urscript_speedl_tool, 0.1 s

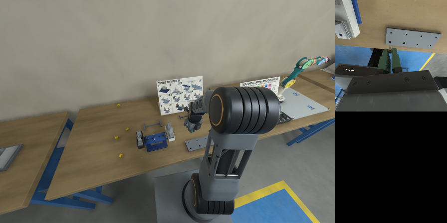R 150 587 408, 0 100 0, 85 0 53, 8. Base. Head -10 46. Camera 763, 0 72 69, 100 0 0

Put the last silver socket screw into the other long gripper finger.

speedl(in_tool([0.097, -0.210, -0.045, -0.08, -0.04, -0.29]), a=5)
rq_move(255)
set_base([0.000, 0.000, 0.00])
set_head([0.00, 0.00])
